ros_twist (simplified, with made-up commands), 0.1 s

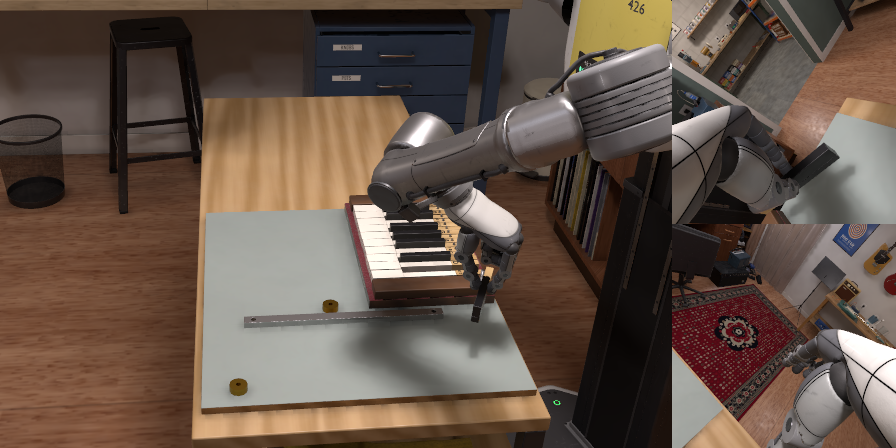R 595 -318 502, 0 0 -100, 100 0 0, 104, tips 9 -10 133, 25 112 135, 7 113 135, -11 113 131. L 432 180 104, -10 -12 -99, 78 -63 0, 0, tips 17 -39 134, 17 -61 136, 7 -47 69, -11 -45 61. Camera 1038 1061 810, -33 -79 -51, -93 37 3

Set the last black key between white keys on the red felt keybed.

right_twist: {linear: {x: -0.001, y: -0.001, z: 0.000}, angular: {x: 0.00, y: 0.00, z: 0.00}}
right_gripper: {position: 0.104}
right_thumb: {thumb_x: 0.000, thumb_y: 0.000, thumb_z: 0.000}
right_index: {index_x: 0.000, index_y: 0.000, index_z: 0.000}
right_middle: {middle_x: 0.000, middle_y: 0.000, middle_z: 0.000}
right_ring: {ring_x: 0.000, ring_y: 0.000, ring_z: 0.000}
left_twist: {linear: {x: -0.007, y: -0.145, z: 0.000}, angular: {x: 0.05, y: 0.01, z: -1.21}}
left_gripper: {position: 0.000}
left_thumb: {thumb_x: 0.000, thumb_y: 0.000, thumb_z: 0.000}
left_index: {index_x: 0.000, index_y: 0.000, index_z: 0.000}
left_middle: {middle_x: 0.000, middle_y: 0.000, middle_z: 0.000}
left_ring: {ring_x: 0.000, ring_y: -0.014, ring_z: -0.001}
